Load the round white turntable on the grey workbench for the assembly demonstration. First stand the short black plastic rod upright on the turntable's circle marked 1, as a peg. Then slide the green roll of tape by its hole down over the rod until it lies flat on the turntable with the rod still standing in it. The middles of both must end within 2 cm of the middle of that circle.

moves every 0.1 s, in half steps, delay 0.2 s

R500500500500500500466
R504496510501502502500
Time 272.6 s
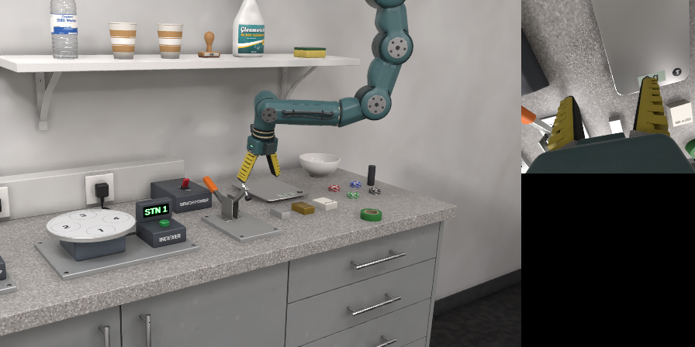C515 R502616677494599516582496557092e580554660

R509488522502504503500
R522478543506508506500
R537466566510514508500
R548462581511518510500
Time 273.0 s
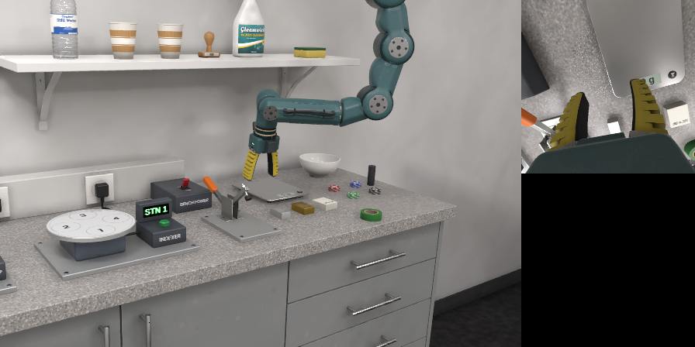C515 R506613684491598519585498552059e583554660

R555464584514520510500
R561470582515520509500
R567474580517520508500
R575480578519522507500
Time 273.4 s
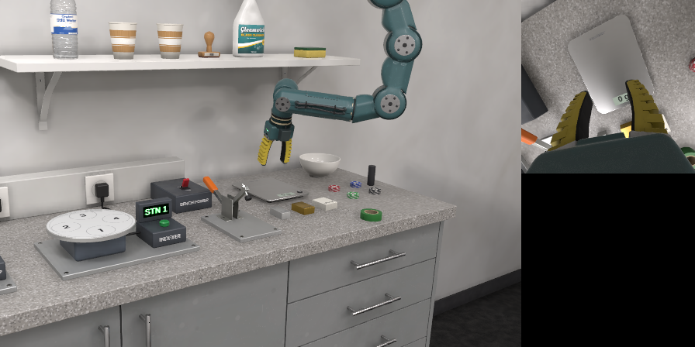C515 R517606700487595528591500541059e594553658

R582486574520524506500
R588492568519524504500
R589494562519524504500
R591496558521524503500
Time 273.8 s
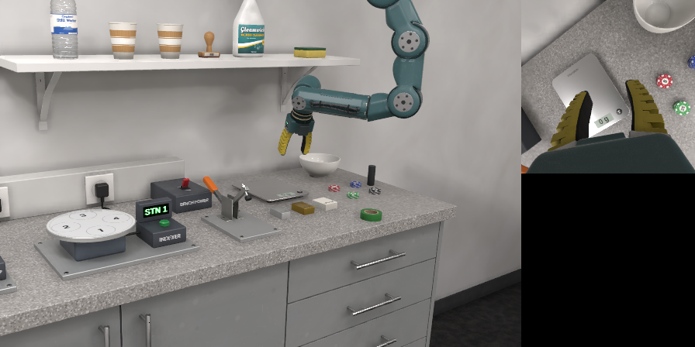C515 R534602717489590542597501525059e603550652

R595498553522526501500
R600500546519526500500
R602502542519526500500
R605508535521528499500
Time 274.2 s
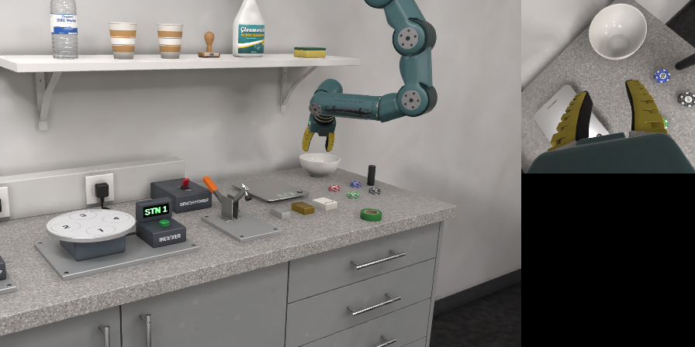C515 R555601728496583556600500506059e607548641

R607512527518530498500
R608520517515530498500
R605526509514532496500
R594534502510530496500
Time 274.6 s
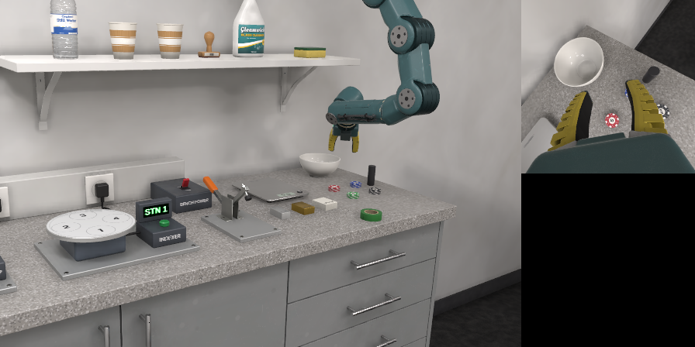C515 R582605735512575565598500481059e602546631

R579538498506528498500
R559532496503522498500
R537522495502514499500
R519514497502508499500
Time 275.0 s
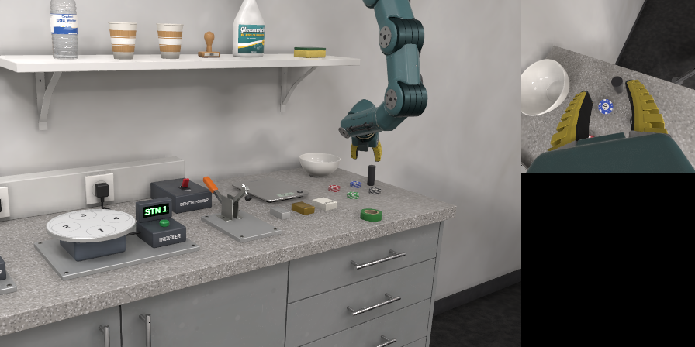C515 R596611734524573565594501465059e593547627

hold
hold
hold
hold
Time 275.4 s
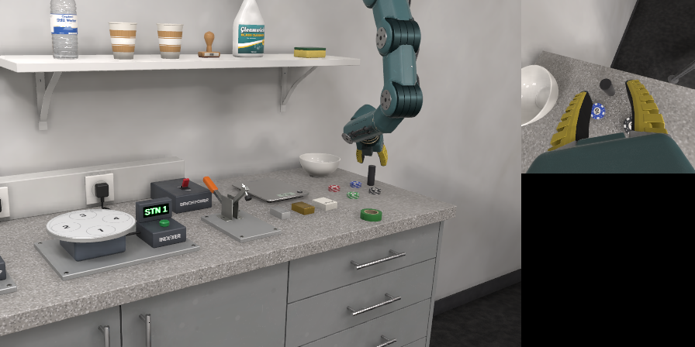C515 R599613734526572564592500462059e592547627

R502508506
R501518513
R503532519
R505540523
R505538523
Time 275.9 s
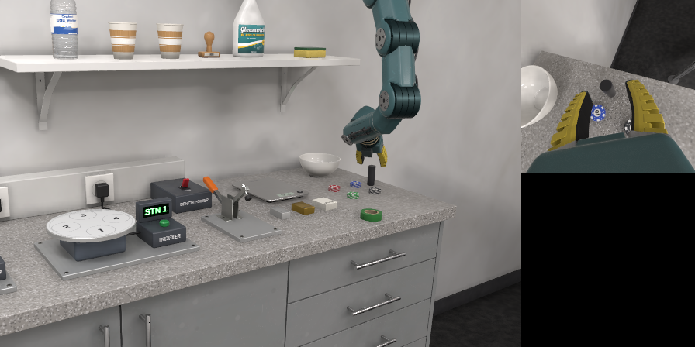C515 R599617737526572564592500462059e590549631

R506532520
R504524514
R504516510499500498460
R502508503497500499460
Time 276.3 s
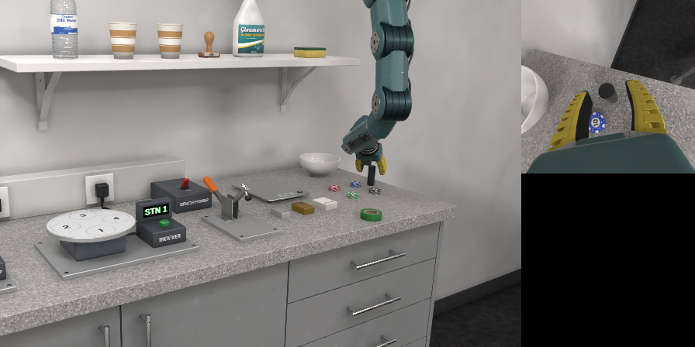C515 R600624741526572564592500462059e587552637

R501504502500500500460
R500502500500500500460
R500500500500500500468
hold
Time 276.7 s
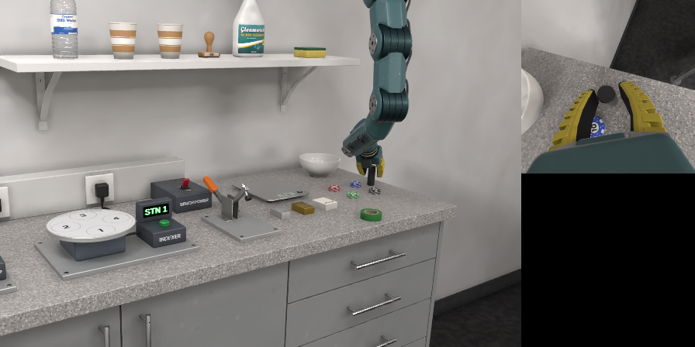C515 R601626742527572564592500462025e587552638

hold
R499480498
R499454498
R501426502
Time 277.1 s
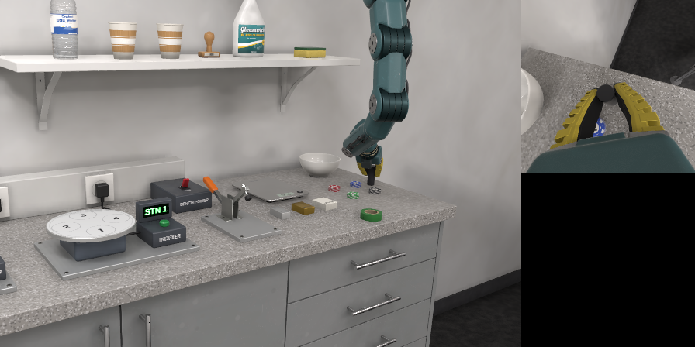C515 R600624742527572564592500462020e587552637

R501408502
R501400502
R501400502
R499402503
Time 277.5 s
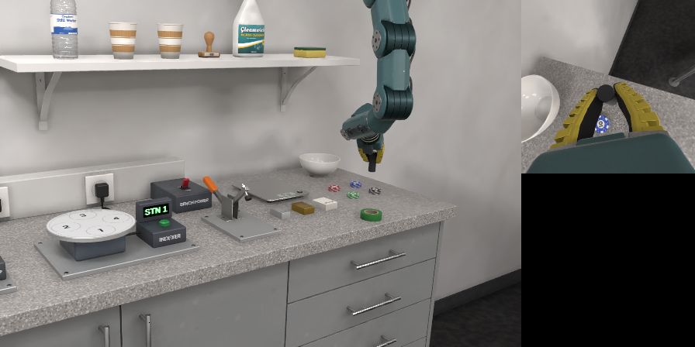C515 R600608742526572564593500462019e589549632

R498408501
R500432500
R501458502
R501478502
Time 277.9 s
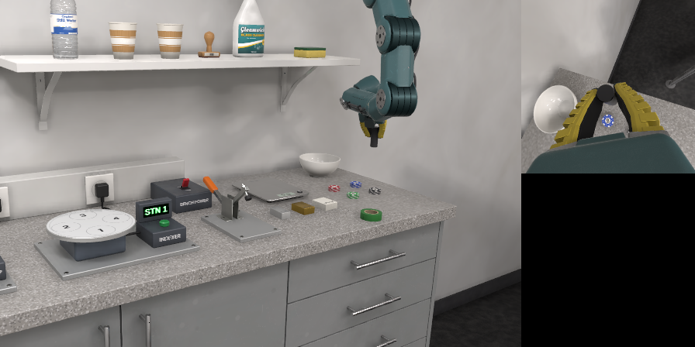C515 R600587742526572564593500462019e590547631

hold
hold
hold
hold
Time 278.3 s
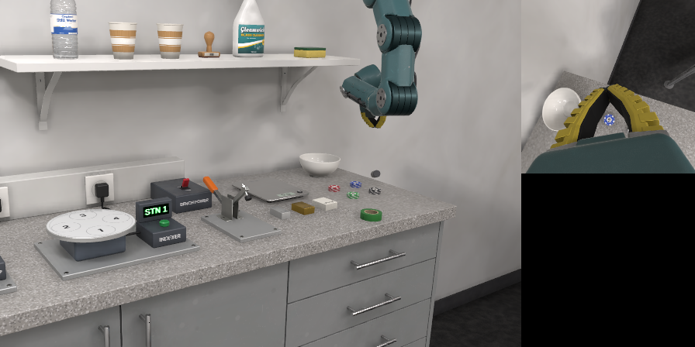C515 R600583742527572564592500462000e590547631

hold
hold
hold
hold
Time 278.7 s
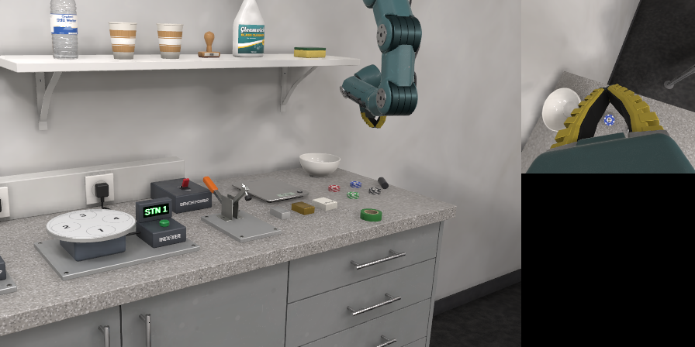C515 R600583742527572564592500462000e590547631

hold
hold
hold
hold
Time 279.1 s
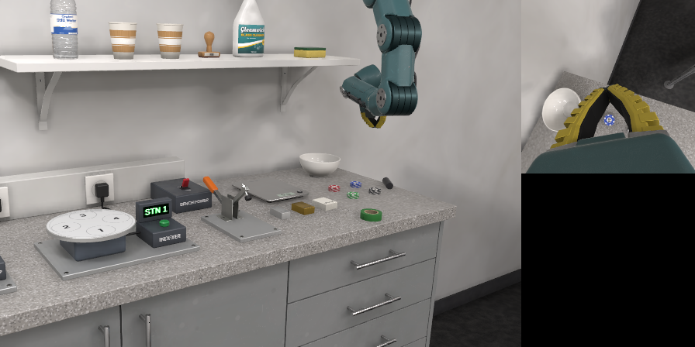C515 R600583742527572564592500462000e590547631

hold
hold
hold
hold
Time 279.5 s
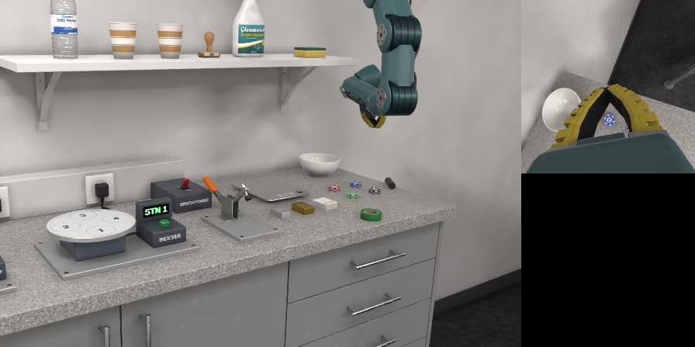C515 R600583742527572564592500462000e590547631

R502504499497508502540
R503508498493518504540
R508514497487530506540
R511518495484542508540
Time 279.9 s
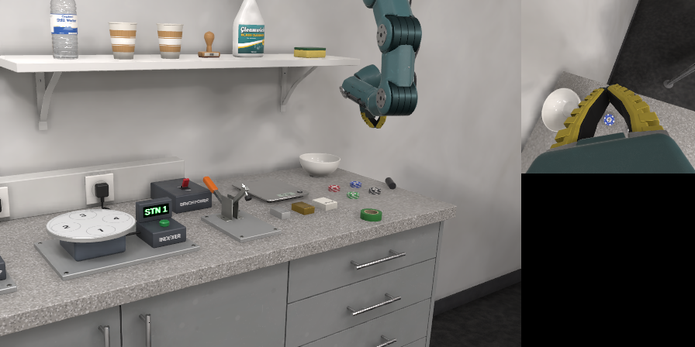C515 R601584741530574560590500456009e590547633

R511520495484548512536
R511522495484550515500
R511522495484550515500
R511522495485550517500
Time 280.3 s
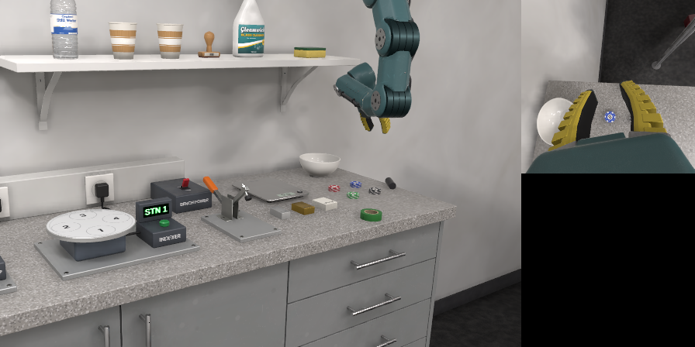C515 R603588740539582542573501431056e587551645

R510524494487550520500
R508522495489550521500
R510522494491550520500
R511522495494550520500
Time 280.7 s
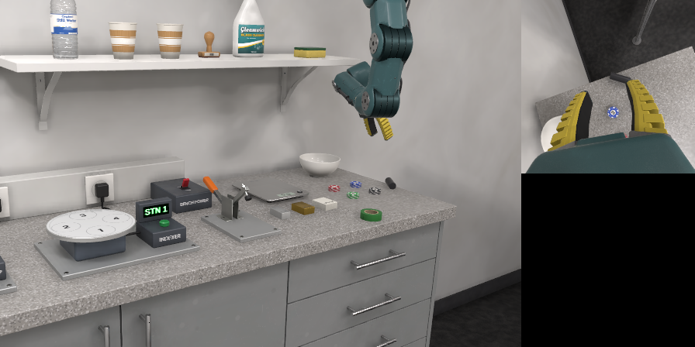C515 R606594739537592515537500407059e583552657

R508522495495550522500
R508520495498550523500
R510520496499550522500
R508522495501550521500
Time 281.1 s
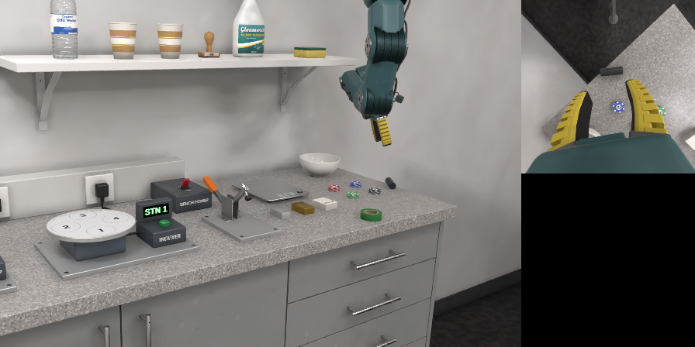C515 R608598738526597501504500400059e582552665

R508522495506550520500
R510522496508548521500
R508522497508548521500
R508520497510550520500
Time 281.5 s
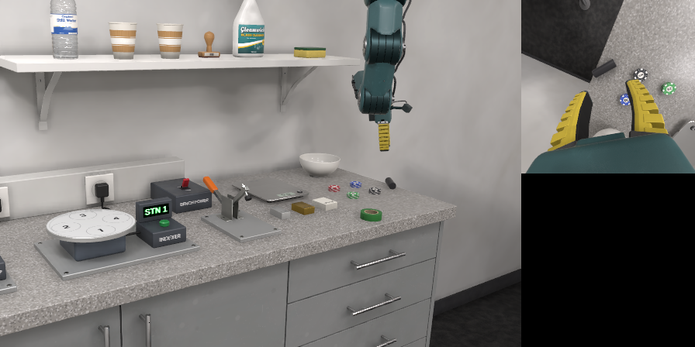C515 R610604737507600497461500408059e583552668

R510520496513550518500
R508522495515550516500
R508522495516550514500
R511520498517548513500
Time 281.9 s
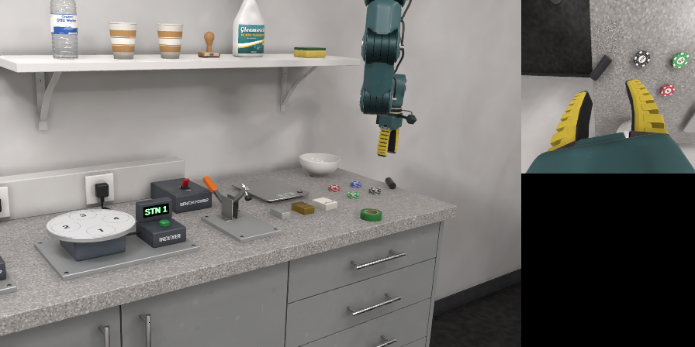C515 R612608736493600507429500430059e584552665

R511520498519548512500
R510520496520550509500
R510522496521550508500
R511522495520548506500
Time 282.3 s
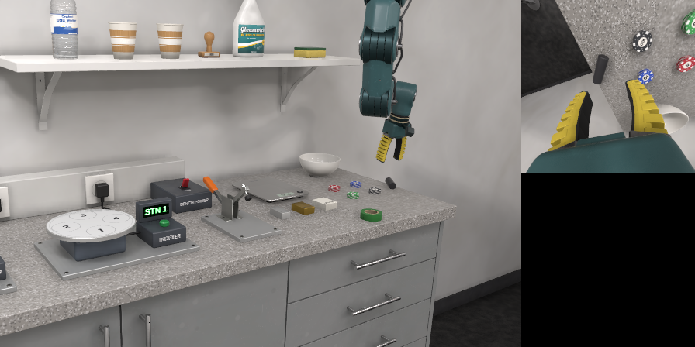C515 R614612736490597521410500457059e582553657

R510518496519544504500
R508514497517536501500
R506510498512526500500
R504506500509516499500
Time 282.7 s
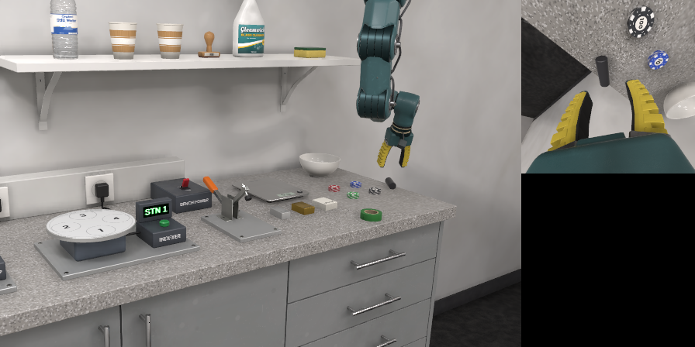C515 R616617735497592539400500494059e579552649

hold
hold
hold
hold
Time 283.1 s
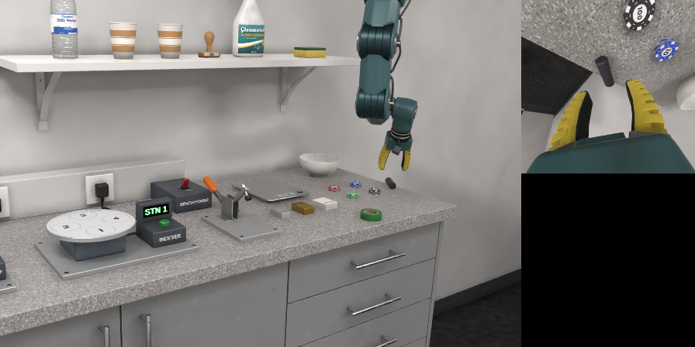C515 R617618735501590543400500501059e578552647

R499512498
R499526498
R499538498
R501544497
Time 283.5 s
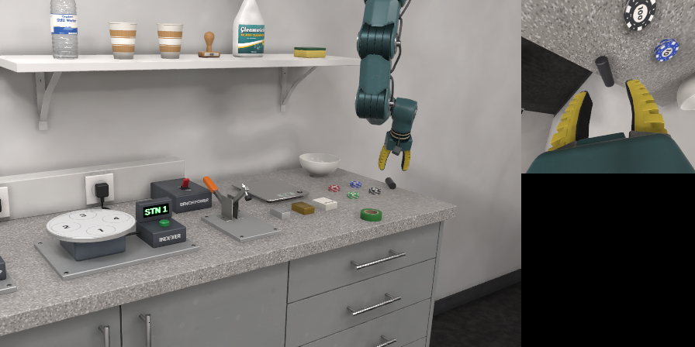C515 R616620735500590543400500501059e578552647

R501542497
R500536500
R500528500
R500520500500500500460
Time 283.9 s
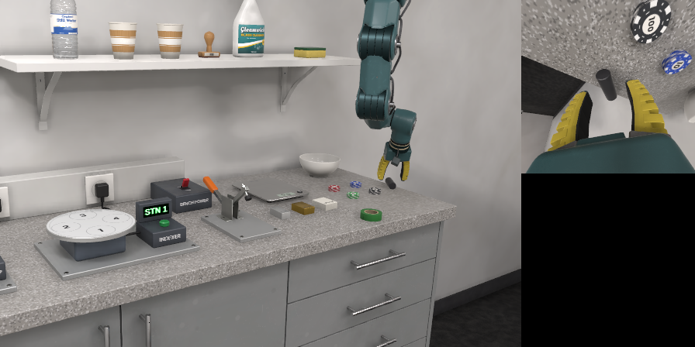C515 R616630735500590543400500501059e579553649

R500512500500502500460
R501506502500502500460
R501502497499500498460
R500500500500500500466
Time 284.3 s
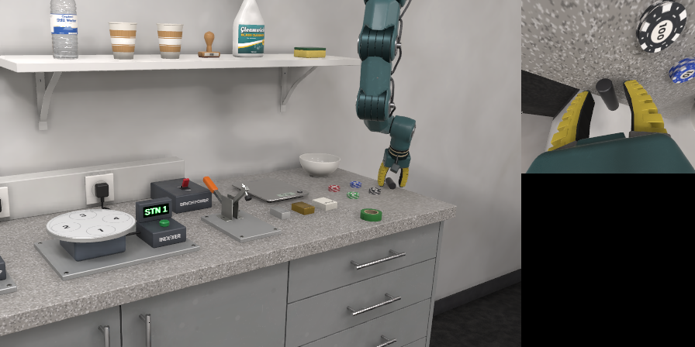C515 R616633735501590543400500502040e579554650

hold
hold
hold
hold
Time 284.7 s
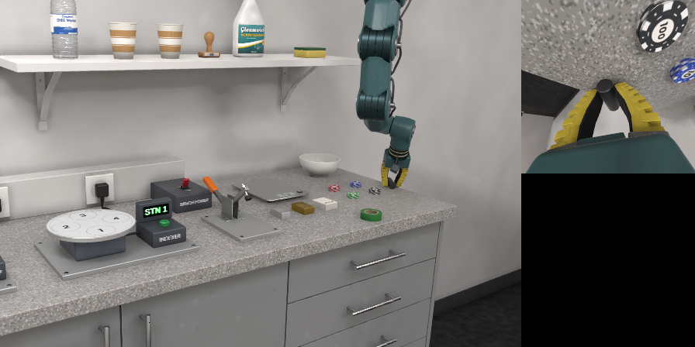C515 R617633735501590543400500502021e579554650

R495482496497496499500
R489456493494490499500
R485432495490480499500
R481422493486470500500
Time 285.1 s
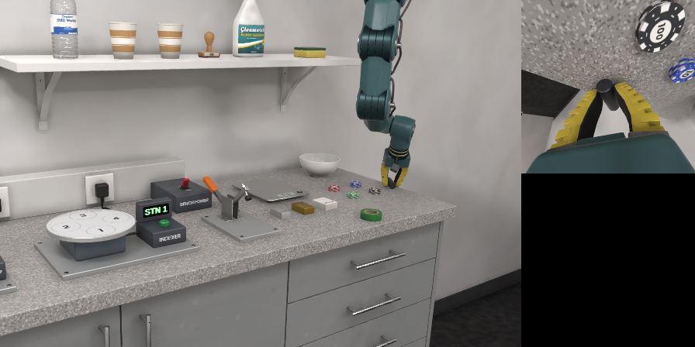C515 R616630734500591541400500500020e579553649

R482430495480462498500
R484448493476458496500
R488460496477458493500
R490466495477456493500
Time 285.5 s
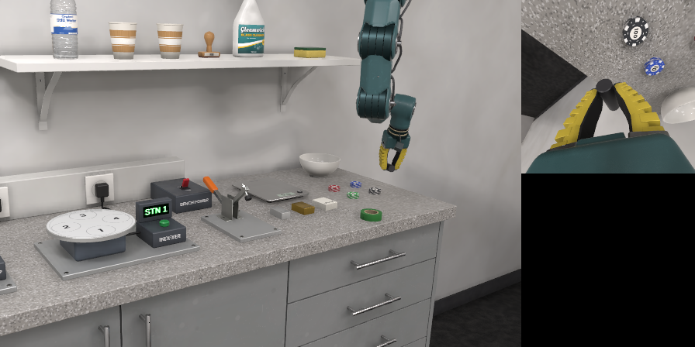C515 R612614732493596527404501472020e580552651

R491470496477456491500
R491474496479456489500
R491476496480458487500
R493476497481458486500
